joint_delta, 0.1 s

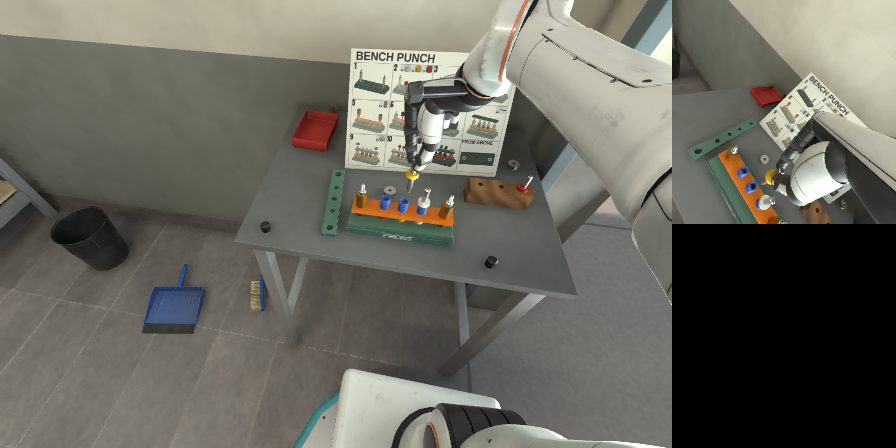R joints -6 -14 112 -1 57 -39, 531 109 195, -3 -1 -100, 92 40 -3, 0, tips 21 50 176, 23 78 179, 9 64 89, -15 61 79, -31 59 72. Torso joints 376. Base. Camera 15 171 597, 62 12 -78, 19 -98 0

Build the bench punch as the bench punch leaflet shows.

R492483526503493508500t502511497i501489496m500500500r500500500l501500500 B500500500
